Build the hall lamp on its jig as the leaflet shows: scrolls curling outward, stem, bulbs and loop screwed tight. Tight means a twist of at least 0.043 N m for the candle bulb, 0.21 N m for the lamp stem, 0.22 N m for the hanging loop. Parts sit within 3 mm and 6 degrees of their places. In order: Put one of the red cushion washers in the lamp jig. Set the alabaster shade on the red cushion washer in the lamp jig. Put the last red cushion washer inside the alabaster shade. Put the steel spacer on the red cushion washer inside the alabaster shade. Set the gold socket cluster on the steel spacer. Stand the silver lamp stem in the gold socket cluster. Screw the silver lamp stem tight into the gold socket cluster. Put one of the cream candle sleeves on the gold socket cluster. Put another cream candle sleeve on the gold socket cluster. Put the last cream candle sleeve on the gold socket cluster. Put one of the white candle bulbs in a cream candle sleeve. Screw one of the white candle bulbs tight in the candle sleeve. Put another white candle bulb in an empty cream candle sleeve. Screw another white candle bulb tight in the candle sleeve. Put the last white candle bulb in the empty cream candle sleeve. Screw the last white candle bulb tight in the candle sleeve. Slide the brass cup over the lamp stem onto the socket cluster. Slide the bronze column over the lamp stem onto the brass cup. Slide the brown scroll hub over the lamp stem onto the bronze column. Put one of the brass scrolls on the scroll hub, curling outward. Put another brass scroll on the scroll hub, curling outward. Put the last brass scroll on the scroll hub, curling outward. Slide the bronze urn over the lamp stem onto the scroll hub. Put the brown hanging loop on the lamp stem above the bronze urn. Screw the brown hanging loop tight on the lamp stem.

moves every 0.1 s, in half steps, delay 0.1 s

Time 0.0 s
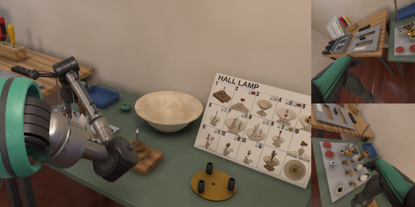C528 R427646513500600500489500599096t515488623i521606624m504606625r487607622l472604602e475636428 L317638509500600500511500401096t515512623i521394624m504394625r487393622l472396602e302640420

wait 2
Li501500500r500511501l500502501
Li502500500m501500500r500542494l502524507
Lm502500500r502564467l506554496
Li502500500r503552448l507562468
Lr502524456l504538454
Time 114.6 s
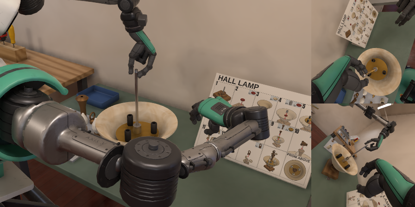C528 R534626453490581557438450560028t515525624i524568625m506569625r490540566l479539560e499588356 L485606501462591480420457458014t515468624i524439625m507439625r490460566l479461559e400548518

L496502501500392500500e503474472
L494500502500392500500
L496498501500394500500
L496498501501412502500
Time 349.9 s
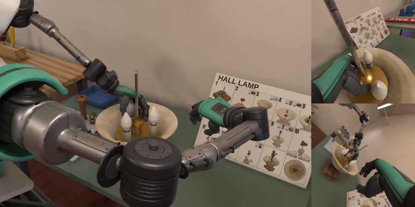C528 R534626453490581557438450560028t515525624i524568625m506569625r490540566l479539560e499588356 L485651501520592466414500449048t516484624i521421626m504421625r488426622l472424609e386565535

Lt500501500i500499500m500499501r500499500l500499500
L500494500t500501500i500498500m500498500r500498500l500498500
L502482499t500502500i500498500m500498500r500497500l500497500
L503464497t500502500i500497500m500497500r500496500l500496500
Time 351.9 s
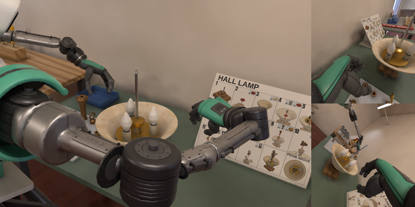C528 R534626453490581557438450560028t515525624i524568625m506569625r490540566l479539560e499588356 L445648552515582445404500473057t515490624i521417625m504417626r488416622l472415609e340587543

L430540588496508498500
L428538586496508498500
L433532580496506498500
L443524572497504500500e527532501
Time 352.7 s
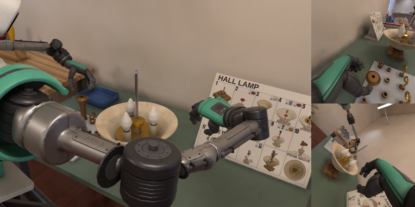C528 R534626454490581557438450560028t515525624i524568625m506569625r490540566l479539560e499589356 L422659581512579440402500481057t515490624i521417625m504417626r488416622l472415609e345599543

hold
hold
hold
L500500500t500502500i500496501m500499500r500501500
Lt500509501i501489502m501493501r500516495l501507500
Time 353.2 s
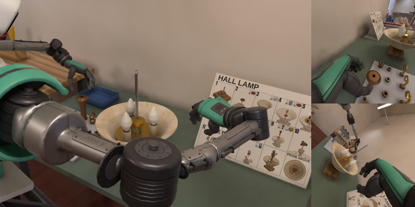C528 R534626454490581557438450560028t515525624i524568625m506569625r490540566l479539560e499588356 L422659581512579440402500481057t515490624i521417625m504417626r488416622l472415609e345600542

Lt500517500i501485501m501485501r501538476l504529494
Lt500519498i502482498m502480499r502540457l507543475
Lt500514498m502484499r503526455l505537454
Ll503516460
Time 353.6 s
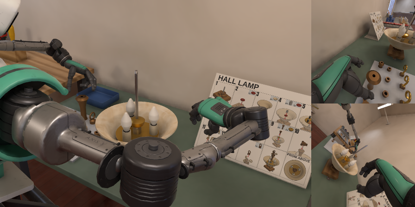C528 R534626454490581557438450560028t515525624i524568625m506569625r490540566l479539560e499588356 L422659581512579440402500481093t515507624i523398625m505400626r489458589l477453595e345600542

Lr500501489l500502476
Lr500500495
Lt500498501i500506501m500502500r500499496l500500497
L500502500t500492501i500512501m500508499
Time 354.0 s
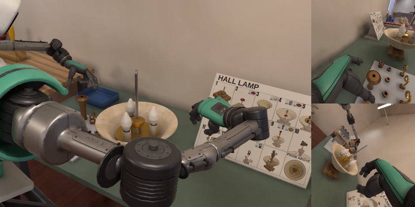C528 R534626454490581557438450560028t515525624i524568625m506569625r490540566l479539560e499588356 L422659581512579440402500481096t515512623i524395624m506394626r490461569l478461561e345600542

Lt500489502i500514501m500511500r500499498
Lt500486501i500512500m500512500
L500500497i500504500m500511500
L501506486i500503500m500505500
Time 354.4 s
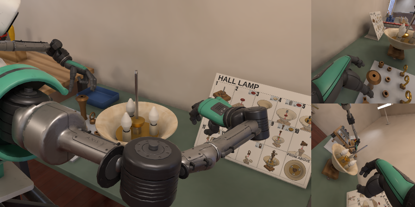C528 R534626454490581557438450560028t515525624i524568625m506569625r490540566l479539560e499588356 L422660581512579440402500481075t515498626i523411625m506407625r490460566l478461560e346600542

L503516472t500497498m500504500
L505530462t500501500i500504500m500503500l501500499
L504542461t500500499i500501500m500502500
L501552473t500496500i500501500m500502500
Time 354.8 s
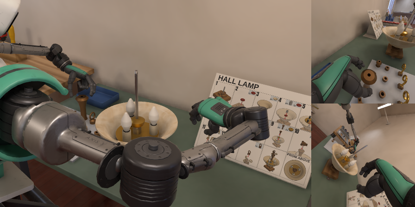C528 R534626453490581557438450560028t515525624i524568625m506569625r490540566l479539560e499588356 L423664575512579440402500481067t515496625i523413626m506413625r490460566l479461560e342601542

L498556488t501489500i500503500m500504500r500500498l500500498
L499552498t500498500i501500500m500501500r499500500l500500501
L501540502t500502500i500499500m500498500r500500501l500500501
L501522502m500497500r500500501
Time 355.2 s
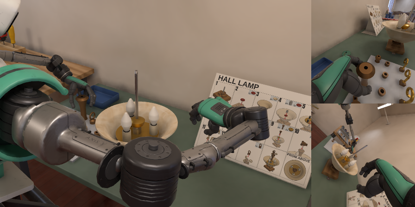C528 R534626454490581557438450560028t515525624i524568625m506569625r490540566l479539560e499588356 L423676572512579440402500481060t515490624i524415626m506415625r490460565l479461559e343605541

L500506500t500503500
Li500499500
hold
Lt500497500i500502500m500503500
Lt500495500i500504500m500505500
L502498499i500504500m500505500
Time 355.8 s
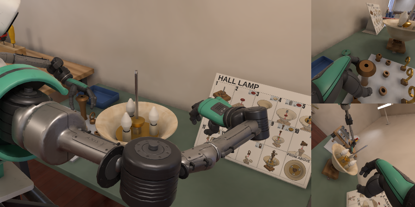C528 R534626453490581557438450560028t515525624i524568625m506569625r490540566l479539560e499588356 L423677572512579440402500481065t515493624i524413626m506413625r490460566l479461560e345607540

Lt500495500i500505500m500505500
Lt500496500i500505500m500505500
Lt500496500i500505500m500505500
Lt500496500i500505500m500505500
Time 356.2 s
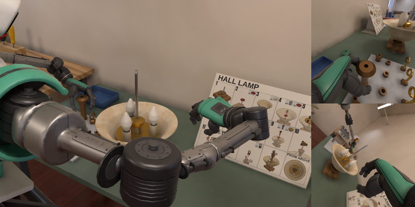C528 R534626453490581557438450560028t515525624i524568625m506569625r490540566l479539560e499588356 L423677572512579440402500481053t515487624i524419626m506420625r490460566l479461560e344607540

Lt500496500i500505500m500505500
L500500500t500496500i500505500m500505500
Lt500496500i500506500m500505500
Lt500496500i500506500m500505500
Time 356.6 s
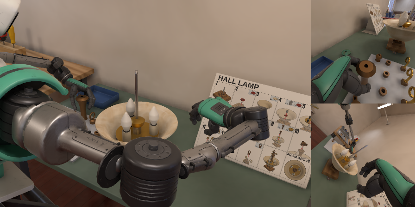C528 R534626454490581557438450560028t515525624i524568625m506569625r490540566l479539560e499588356 L423677572512579440402500481042t515483624i524425626m506426625r490460566l479461560e345607540

Lt500496500i500506500m500505500
Lt500496500i500506500m500505500
Lt500495500i500501500m500505500
Lt500495500i500499500m500505500
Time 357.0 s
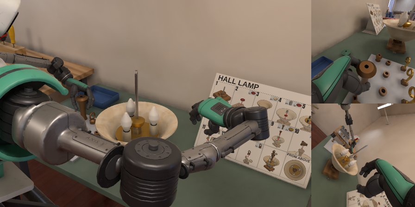C528 R534626454490581557438450560028t515525624i524568625m506569625r490540566l479539560e499588356 L423677572512579440402500481031t515478624i524432626m506432625r490460566l479461560e345607540

Lt500495500m500501500
Lt500493498i500507499m500504498r500500499l500500499
Lt501485496i499511497m500509496r500500497l500500497
Lt501478493i498514496m499513494l501500497
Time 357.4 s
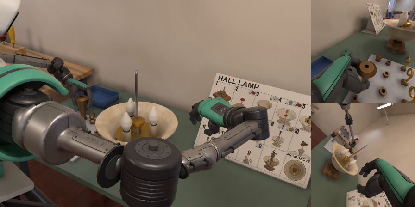C528 R534626454490581557438450560028t515525624i524568625m506569625r490540566l479539560e499588356 L423677572512579440402500481028t516475625i524432626m506433626r490460566l479461560e345607540

Lm499512495r500500497
Lt502478493r500500497l501499497
L500498500
L502498499i499513497r500500497
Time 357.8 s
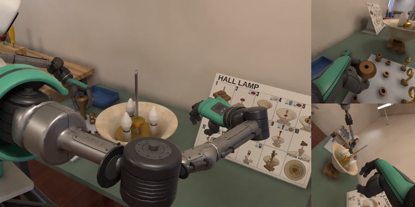C528 R534626454490581557438450560028t515525624i524568625m506569625r490540566l479539560e499588356 L423677572512579440402500481025t515474624i523434625m506435625r490460562l479460556e345607540

L500496497r500500497l500500498
L499492498
L498478501r500499497l500500498
L498458501
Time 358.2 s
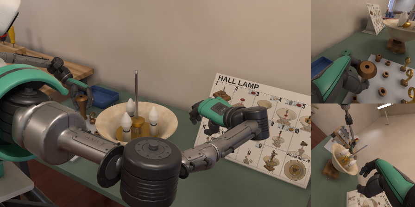C528 R534626454490581557438450560028t515525624i524568625m506569625r490540566l479539560e499588356 L423676572512579440402500481025t515474624i524434626m506435625r490460559l479460553e344607540

L502434493
L512414483m500511496r499499499l500499499
L530406468
L546406452
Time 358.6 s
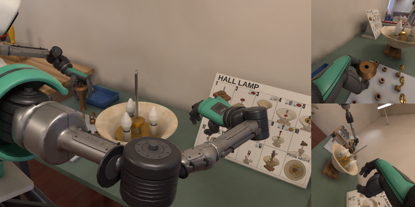C528 R534626454490581557438450560028t515525624i524568625m506569625r490540566l479539560e499588356 L425662570512579440402500480024t515474624i524434626m506435625r490459557l479459552e339601541

L553406442t503478493r500498499l500499499
L552406437
L554408436
L554408436e507472505
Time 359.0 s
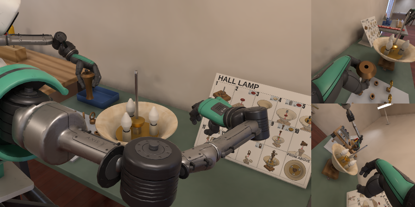C528 R534626454490581557438450560028t515525624i524568625m506569625r490540566l479539560e499588356 L436642557512579440402500481024t515474624i524434626m506436625r490457556l478458551e335595541

L555406437e516470507
L555406440e522470508
L552410437e528472509
L551414436e530474509
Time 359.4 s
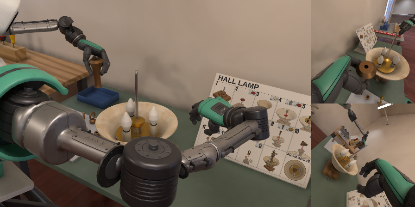C528 R534626454490581557438450560028t515525624i524568625m506569625r490540566l479539560e499588356 L448622544512579440402500481024t515474624i524434626m506436625r490457556l478458551e338589542

L551414436e535472508
L552416437e542470507
L553414439e551464505
L557418441
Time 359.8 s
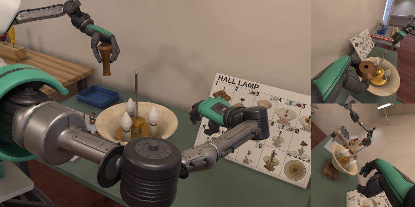C528 R534626454490581557438450560028t515525624i524568625m506569625r490540566l479539560e499588356 L459604530512579440402500481024t515474624i524434626m506436625r490457556l478458551e345583544

L561418438499500498500
L564424436
L569432429t504478494i497514496m500510497e575456491
L569444426e571458486
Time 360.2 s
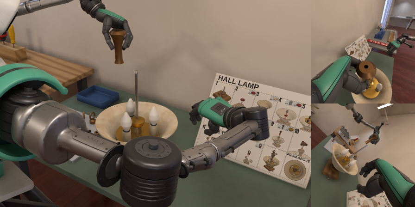C528 R534626454490581557438450560028t515525624i524568625m506569625r490540566l479539560e499588356 L472588517512579439402500481024t515474624i524434626m506436625r490457556l478458551e359575544

L563474431e563472485
L553502444e551484487
L534524465e531500493
L514530486t501477493
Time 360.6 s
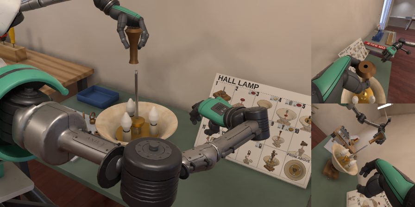C528 R534626453490581557438450560028t515525624i524568625m506569625r490540566l479539560e499588356 L485584503511579440402500481024t517475624i523434626m506436625r490457556l478458551e373568541

L502520496
hold
hold
hold
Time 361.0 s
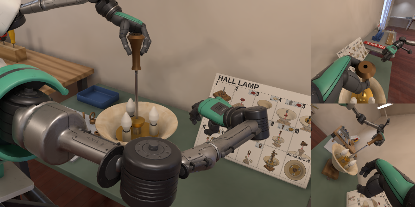C528 R534626454490581557438450560028t515525624i524568625m506569625r490540566l479539560e499589356 L486588502512579439402500481024t516475624i523434626m506436625r490457556l478458551e374570541

L498500501503500500500
L498502501508500501500
L497504503513500500500
L497506500510500500500
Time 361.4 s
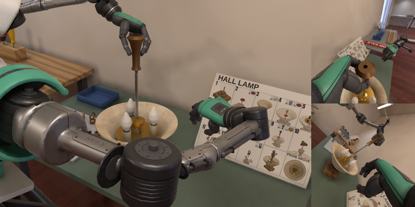C528 R534626454490581557438450560028t515525624i524568625m506569625r490540566l479539560e499589356 L486588502512581443402501481024t516475624i523434626m506436625r490457556l478458551e374569541

L499508498
L499510498
L500508500
hold
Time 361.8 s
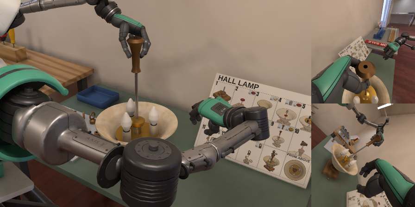C528 R534626453490581557438450560028t515525624i524568625m506569625r490540566l479539560e499589356 L486591502512583445402501481024t516475624i523434626m506436625r490457556l478458551e374569541

hold
hold
L500514500
L500532500
L500552500t500477493
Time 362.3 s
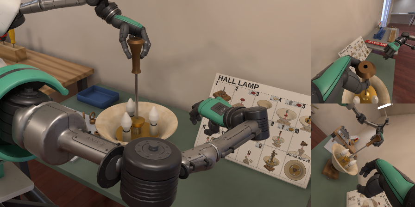C528 R534626453490581557438450560028t515525624i524568625m506569625r490540566l479539560e499589356 L486592502512583445402501481024t516475624i523434626m506436625r490457556l478458551e374570541

L500564500e498518504
L500572500
L501572502
L501574504
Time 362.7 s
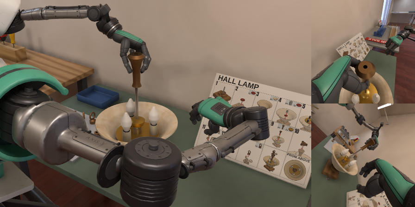C528 R534626454490581557438450560028t515525624i524568625m506569625r490540566l479539560e499588356 L486605502512583445402501481024t515474624i523434626m506436625r490457556l478458551e373574542

L501572504
L503572503
L503572500e503524500
L500564500e503518500
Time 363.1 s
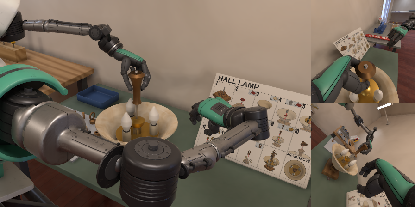C528 R534626453490581557438450560028t515525624i524568625m506569625r490540566l479539560e499588356 L486621502511583445402501481024t515475624i523434626m506436625r490457556l478458551e373582543

L499552498
L499538498
L500524500
L498512501
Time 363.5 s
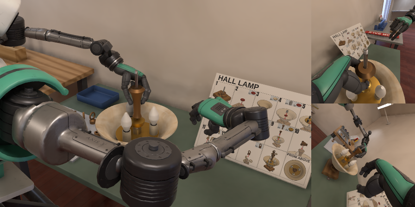C528 R534626454490581557438450560028t515525624i524568625m506569625r490540566l479539560e499589356 L486633502512583445402501481024t514475624i523434626m506436625r490457556l478458551e374586543

hold
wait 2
Lt501488497i499507498m500504498
L498498501t499500500i500501500m500501500
Lt500501500i500499500m500499500
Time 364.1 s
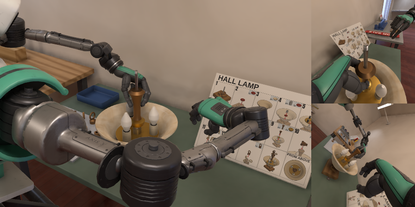C528 R534626453490581557438450560028t515525624i524568625m506569625r490540566l479539560e499588356 L486634502512583445402501481025t515475624i523434626m506436625r490457556l478458551e374586543

L498498501t500501500i500498500m500498500
Lt500501500i500498500m500498500
L497496503t500502500i500498500m500497500
L496482511t500507500i500492500m500491500r500502504l500501503
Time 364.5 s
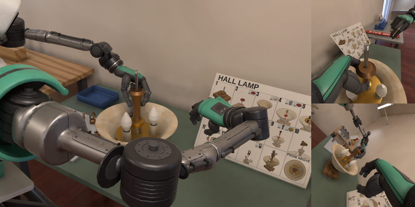C528 R534626454490581557438450560028t515525624i524568625m506569625r490540566l479539560e499588356 L486634503512583445402501481029t514477625i523431626m506434626r490457556l478458551e373586543

L492466522t500512500i500488499m500486500
L488452533503496500500t501515500i500484499m500483500r500502507l501502506
L480448545507492502500m501487500l500501503
L460464558511484504500i500493500l500500503e448466506
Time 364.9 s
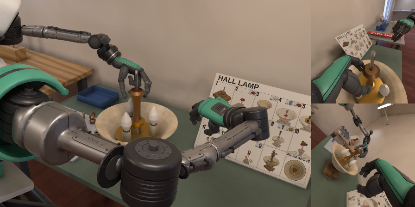C528 R534626454490581557438450560028t515525624i524568625m506569625r490540566l479539560e499588356 L484627508513584447402501479058t515490625i523417626m506418626r490459561l478460555e371584543

L439488570515478506500r500500502l500500502e430468505
L424514575518474506500r500500502e417482503
L417534572516474507500r500500502e419494499
L416546568516474507500r500500502l501500501
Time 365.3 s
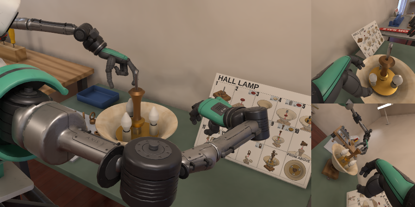C528 R534626453490581557438450560028t515525624i524568625m506569625r490540566l479539560e499588356 L471626524518589459407501463066t515494625i523413626m507413626r490459565l478460558e357579544

L418554567515474509500
L423560567515474509500
L428566566514476511500l500501501
L422568563514476511500
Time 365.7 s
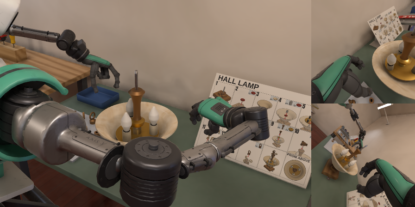C528 R534626453490581557438450560028t515525624i524568625m506569625r490540566l479539560e499588356 L454638539519594473416501445066t515494625i523413626m507413626r490459566l479460559e340581543

L417568562514476511500
L415570561513476513500e452514482
L420570560513476513500e462510485
L420568563513474513500
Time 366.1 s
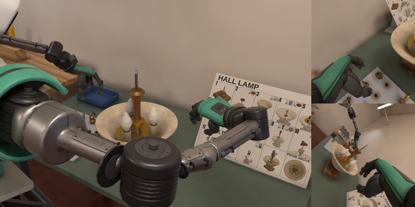C528 R534626453490581557438450560028t515525624i524568625m506569625r490540566l479539560e499588356 L436653553515598485427500431066t515494625i523413626m507413626r490459566l479461559e329585539

L418568564511474514500
L421566564511476514500
L424566565510476512500
L428560561507478512500
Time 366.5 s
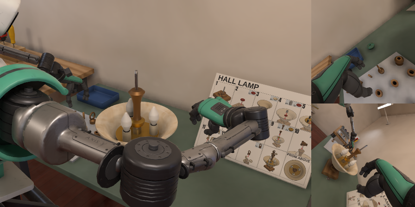C528 R534626454490581557438450560028t515525624i524568625m506569625r490540566l479539560e499588356 L419668567507600495441500419066t515494625i523413626m507413626r490459566l479461559e322588536

L436552552506482511500
L449538539506488508500
L465526526504494505500
L482512512
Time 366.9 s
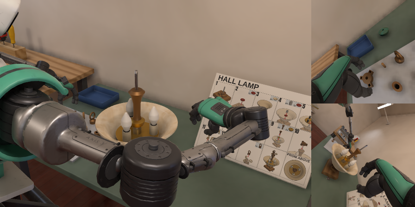C528 R534626454490581557438450560028t515525624i524568625m506569625r490540566l479539560e499588356 L406678578501600500451500413066t515494625i523413626m507413626r490459566l479461559e320590535

L495502504501498502500
hold
L502498499500500500500
hold
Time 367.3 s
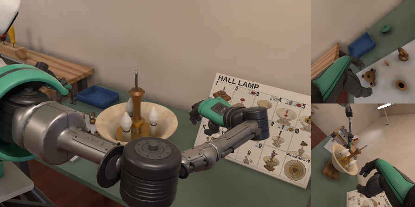C528 R534626453490581557438450560028t515525624i524568625m506569625r490540566l479539560e499588356 L404679579500600500452500412066t515494625i523413626m507413626r490459566l479461559e320591535

L500502500t500499500i500501500m500501500
L502516499t500495500i500502500m500503499r500500499
L502532496t500499500i500501500m500501500r500501500e519500510
L503540497t500494500i500503500m500503500r500500499e519502510
L504534502t500501500i501500500m500499500r500500501
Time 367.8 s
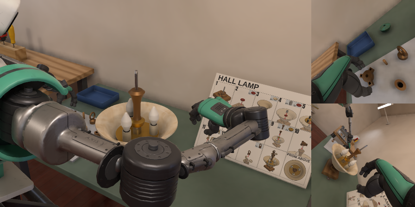C528 R534626453490581557438450560028t515525624i524568625m506569625r490540566l479539560e499588356 L405683578500600500452500412062t515491625i523414626m507415625r490460566l479461559e322591536

L500522500
Li500499500
hold
hold
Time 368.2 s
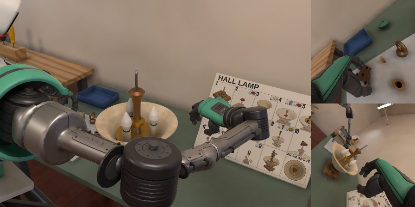C528 R534626454490581557438450560028t515525624i524568625m506569625r490540566l479539560e499588356 L405688578500600500452500412062t515492625i524414626m507414625r490460567l479461560e324592537

Lt500496500i500504500m500505500r500500499
hold
Lt500496500i500504500m500505500
Lt500496500i500505500m500505500
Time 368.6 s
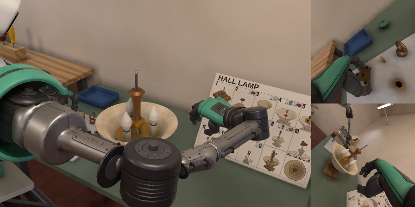C528 R534626454490581557438450560028t515525624i524568625m506569625r490540566l479539560e499588356 L405688578500600500452500412056t515489625i524418626m507418625r490460566l479461559e324592537

Lt500496500i500505500m500505500
Lt500496500i500505500m500505500
Lt500501500i500505500m499500500
Li500506500
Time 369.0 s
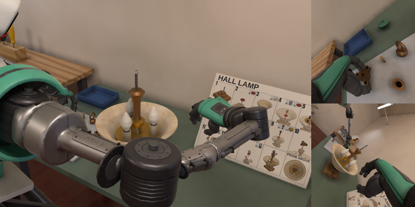C528 R534626453490581557438450560028t515525624i524568625m506569625r490540566l479539560e499588356 L405688578500600500452500412049t515487625i524423626m507422625r490460566l479461559e324592537

Lt500496500i500501500m500502500
L498498501t500488499i500503499m500506499r500500498l500499498
L497488500t501481497i499505498m500508498r500500497l501500497
L500472497t501481497i499508499m500508498r500500497l501499497
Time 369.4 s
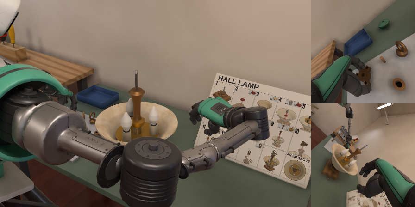C528 R534626454490581557438450560028t515525624i524568625m506569625r490540566l479539560e499588356 L405687578500600500452500412047t515486625i524424625m506423625r490460565l478461558e324592537

L508450488t501481497i499510499m500510498r500500497l501499497
L521430475t501483497r500500497
L537418463m500511497r500500497l500500498
L552412453t501482497r500500497l500500498
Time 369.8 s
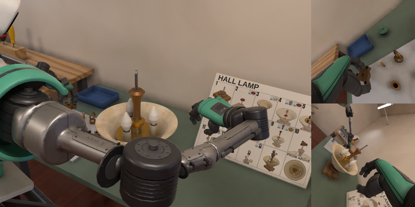C528 R534626454490581557438450560028t515525624i524568625m506569625r490540566l479539560e499588356 L408676575500600500452500412046t516485624i524425626m506423626r490460561l479460555e321590535

L561412448
L564412446500502500500r500499497l500499498
L566414441e539476520
L562416437e548474521
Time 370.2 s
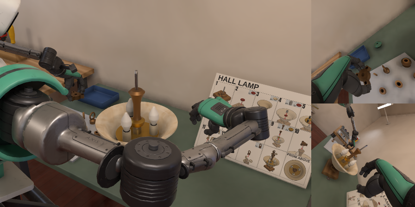C528 R534626454490581557438450560028t515525624i524568625m506569625r490540566l479539560e499588356 L420657564500600501451501413046t516485624i524425626m506424625r490459558l479459553e324587537

L562420434m500509498r499499499l500499499e556474522
L565424434498502501500e562470522
L569424436e573466520
L568426435r500499499e579462515
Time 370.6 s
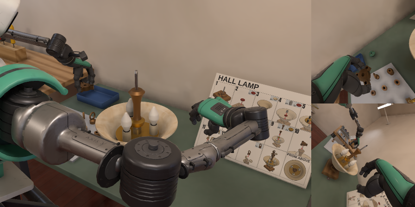C528 R534626453490581557438450560028t515525624i524568625m506569625r490540566l479539560e499588356 L434640550500600500451500413046t516485624i524425626m506424625r490458557l478458551e335581541

L565424434
L564420436
L564418436
Re500502500 L566418436500502500500e585454490
